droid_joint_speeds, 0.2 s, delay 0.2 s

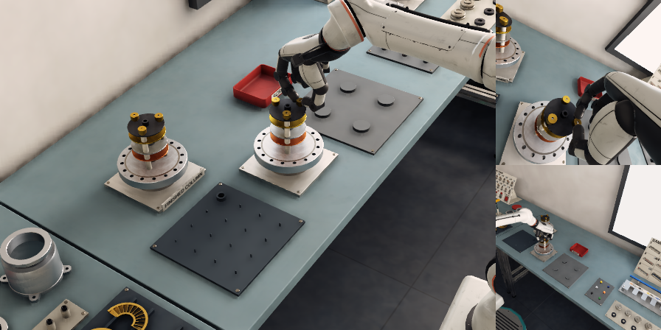R joints 16 -5 102 -25 56 2, 591 -154 148, 0 1 -100, 88 -47 0, 1, tips 21 49 154, 31 81 156, 9 62 95, -14 58 84, -30 58 76. Torso joints 335. Base. Camera 3 968 1079, 41 -63 -66, -86 -51 -5

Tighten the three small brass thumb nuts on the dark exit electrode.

[-0.38, 0.30, -0.31, -1.16, 1.07, 1.56, 1.00, 0.000, 0.000, 0.000, 0.000, 0.000, 0.000, 0.000, 0.005, -0.005, -0.001, 0.002, -0.005, 0.000, 0.000, 0.000, 0.000, 0.000, 0.000, 0.00]
